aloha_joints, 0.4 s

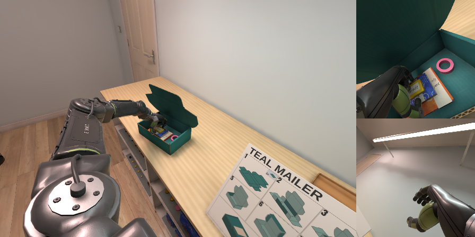R joints 58 113 -69 121 44 39 51, 398 -338 1238, 69 58 -43, 33 27 90, 44, tips 14 17 124, 21 77 125, 4 77 125, -12 77 122, -27 80 109. L joints 73 77 -105 53 131 -29 -37, 455 662 874, 0 0 -100, -99 -14 0, 30, tips 15 -16 107, 16 -79 107, 6 -44 73, -10 -40 63, -22 -40 58. Torso joints 474. Base. Head 49 36. Camera 79 67 1459, 54 61 -58, 75 -66 0
[1.271, 1.346, -1.833, 0.933, 2.291, -0.511, -0.650, 0.32, 0.015, -0.016, 0.107, 0.016, -0.079, 0.107, 0.006, -0.044, 0.073, -0.010, -0.040, 0.063, -0.022, -0.040, 0.058, 1.019, 1.974, -1.208, 2.111, 0.775, 0.688, 0.892, 0.46, 0.014, 0.017, 0.124, 0.021, 0.077, 0.125, 0.004, 0.077, 0.125, -0.012, 0.077, 0.122, -0.027, 0.080, 0.109, 0.474, 0.000, 0.000, 0.000, 0.851, 0.620]

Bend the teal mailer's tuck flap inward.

[1.356, 1.394, -1.836, 0.993, 2.168, -0.557, -0.555, 0.29, 0.016, -0.016, 0.107, 0.016, -0.077, 0.108, 0.006, -0.044, 0.074, -0.010, -0.040, 0.066, -0.021, -0.039, 0.059, 1.019, 1.974, -1.208, 2.111, 0.775, 0.688, 0.892, 0.47, 0.015, 0.018, 0.124, 0.021, 0.077, 0.125, 0.004, 0.077, 0.125, -0.012, 0.077, 0.122, -0.027, 0.079, 0.109, 0.474, 0.000, 0.000, 0.000, 0.850, 0.620]
